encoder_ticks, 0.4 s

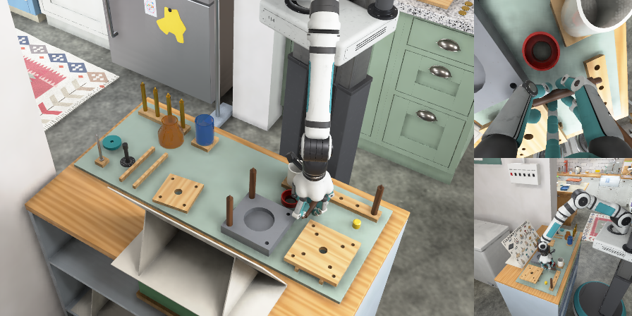R joints -44 57 89 5 38 -77, 449 394 54, -10 -2 -99, -43 90 3, 20, tips 0 -15 148, 22 -9 148, 13 18 147, -10 12 149, -25 -8 109. Torso joints 878. Base. Camera 1360 1018 1333, -50 -50 -71, -72 69 2
1550,2701,3065,2110,2484,1177,20,0,-15,148,22,-9,148,13,18,147,-10,12,149,-25,-8,109,878,0,0,2048

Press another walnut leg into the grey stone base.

1550,2694,3067,2110,2489,1178,5,0,-13,145,24,-3,147,14,14,146,-8,10,147,-26,-8,109,878,0,0,2048
